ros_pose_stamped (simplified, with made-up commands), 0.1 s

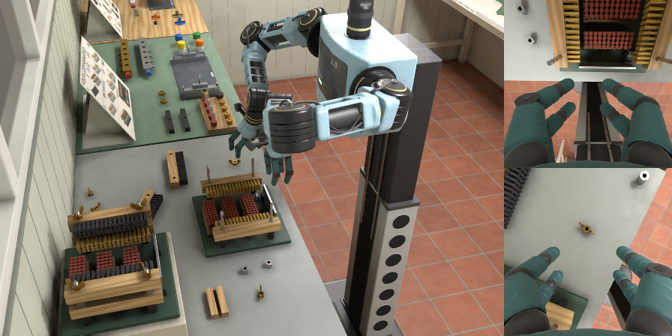R 300 -235 110, 13 -32 -94, -91 -41 1, 72, tips 19 -44 131, 19 44 131, -19 44 131, -19 -44 131. L 273 47 191, 0 0 -100, 0 -100 0, 35, tips 19 26 131, 19 -25 131, -19 -25 131, -19 25 131. Base. Camera 632 1227 1115, -19 -78 -59, -97 24 -1
right_pose: {position: {x: 0.2998, y: -0.2345, z: 0.1098}, orientation: {x: 0.827, y: -0.535, z: 0.141, w: 0.100}}
right_gripper: {position: 0.0715}
right_thumb: {thumb_x: 0.0185, thumb_y: -0.0438, thumb_z: 0.1312}
right_index: {index_x: 0.0186, index_y: 0.0440, index_z: 0.1312}
right_middle: {middle_x: -0.0186, middle_y: 0.0438, middle_z: 0.1314}
right_ring: {ring_x: -0.0186, ring_y: -0.0439, ring_z: 0.1311}
left_pose: {position: {x: 0.2735, y: 0.0473, z: 0.1913}, orientation: {x: -1.000, y: 0.001, z: 0.000, w: 0.000}}
left_gripper: {position: 0.0348}
left_thumb: {thumb_x: 0.0186, thumb_y: 0.0258, thumb_z: 0.1310}
left_index: {index_x: 0.0186, index_y: -0.0252, index_z: 0.1309}
left_middle: {middle_x: -0.0186, middle_y: -0.0252, middle_z: 0.1311}
left_ring: {ring_x: -0.0186, ring_y: 0.0251, ring_z: 0.1306}
base: {forward: 0.0000, left: 0.0000, turn_left: 0.000}

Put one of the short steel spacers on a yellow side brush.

right_pose: {position: {x: 0.3400, y: -0.1703, z: 0.1159}, orientation: {x: 0.935, y: -0.338, z: 0.097, w: 0.038}}
right_gripper: {position: 0.0717}
right_thumb: {thumb_x: 0.0185, thumb_y: -0.0437, thumb_z: 0.1311}
right_index: {index_x: 0.0186, index_y: 0.0443, index_z: 0.1312}
right_middle: {middle_x: -0.0186, middle_y: 0.0441, middle_z: 0.1313}
right_ring: {ring_x: -0.0186, ring_y: -0.0442, ring_z: 0.1311}
left_pose: {position: {x: 0.2737, y: 0.0475, z: 0.1913}, orientation: {x: -1.000, y: 0.001, z: 0.000, w: 0.000}}
left_index: {index_x: 0.0186, index_y: -0.0252, index_z: 0.1308}
left_ring: {ring_x: -0.0186, ring_y: 0.0252, ring_z: 0.1306}
